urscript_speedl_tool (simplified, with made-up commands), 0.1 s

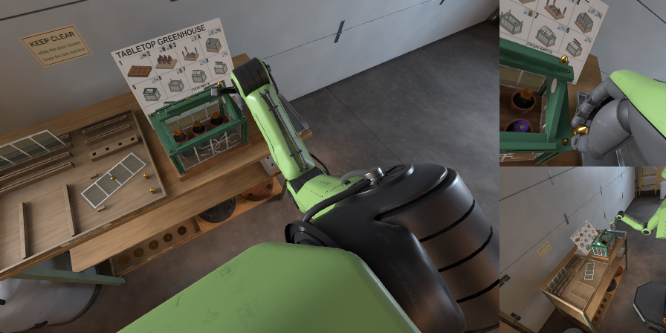R -21 537 515, 0 100 0, -7 0 100, 9, tips 15 35 124, 24 58 125, 6 59 125, -10 40 59. Base. Camera 755, 0 87 49, 100 0 0

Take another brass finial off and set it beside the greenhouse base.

speedl(in_tool([-0.007, 0.000, -0.005, 0.00, 0.00, 0.00]), a=5)
rq_move(255)
set_thumb([0.000, 0.000, 0.000])
set_index([0.000, 0.000, 0.000])
set_middle([0.000, 0.000, 0.000])
set_ring([0.000, 0.000, 0.000])
set_base([0.000, 0.000, 0.00])
